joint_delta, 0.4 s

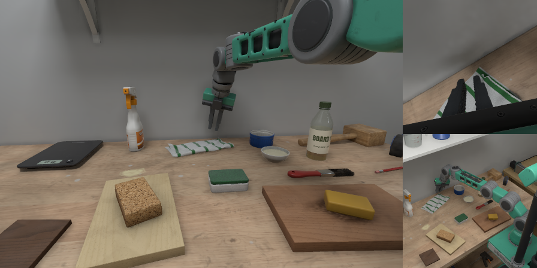R joints -12 57 17 25 -2 59 32, 803 166 945, 36 10 -93, -27 -94 -20, 16. Torso joints 526. Camera 47 280 1150, 95 -8 -30, -9 -100 -1

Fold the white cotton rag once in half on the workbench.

R477493500506444505387510
